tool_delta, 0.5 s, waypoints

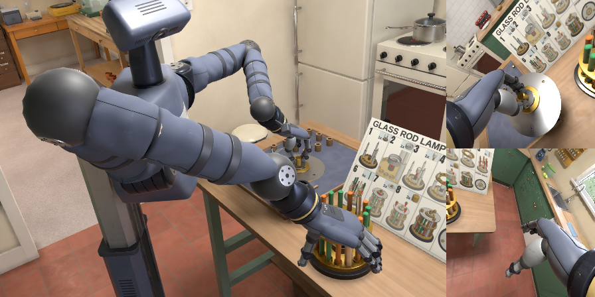R 142 552 541, 0 100 0, 100 0 -3, 96, tips 15 -12 123, 21 106 124, 4 106 125, -13 107 122, -28 104 102. L 162 696 1116, 0 100 0, -93 0 -37, 13, tips 14 -32 124, 24 -60 125, 7 -60 125, -10 -43 56, -22 -42 51. Base. Camera 892, -5 49 87, 99 11 0

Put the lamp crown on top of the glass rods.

R500500500 L627504433500500551487t502479492i498510497m499510496r500500500l501501501 B500500500
